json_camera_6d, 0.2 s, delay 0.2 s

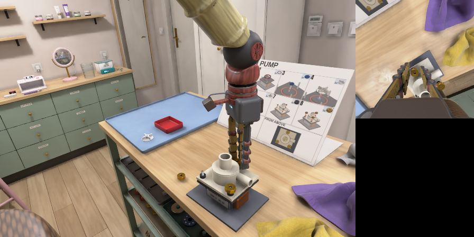R 168 103 607, 11 90 43, 17 40 -90, 32. Camera 466, -11 -90 -42
{"arm": {"position": [0.168, 0.103, 0.607], "rotation": [0.979, -0.170, 0.111, 0.172, 0.405, -0.898], "gripper": 0.032}}

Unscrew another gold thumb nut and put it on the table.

{"arm": {"position": [0.167, 0.103, 0.605], "rotation": [0.994, -0.109, -0.023, 0.025, 0.423, -0.906], "gripper": 0.018}}
